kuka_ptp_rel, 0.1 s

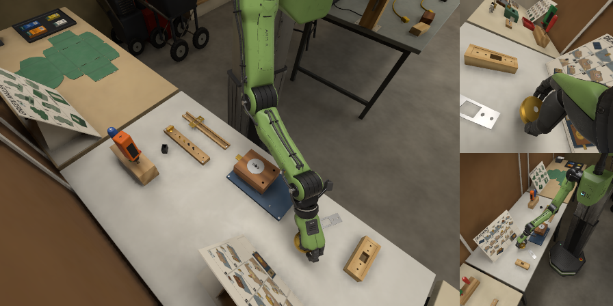R joints 21 9 64 -48 13, 600 -253 51, 0 0 -100, 97 -24 0, 60, tips 15 9 124, 24 84 125, 6 85 125, -10 43 56. Torso joints 913. Base. Camera 633 -543 806, -48 26 -84, 47 88 1

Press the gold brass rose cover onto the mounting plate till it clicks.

PTP_REL {A1 -1.59, A2 0.27, A3 4.02, A4 -2.41, A5 0.43}
GRIP(45.2)
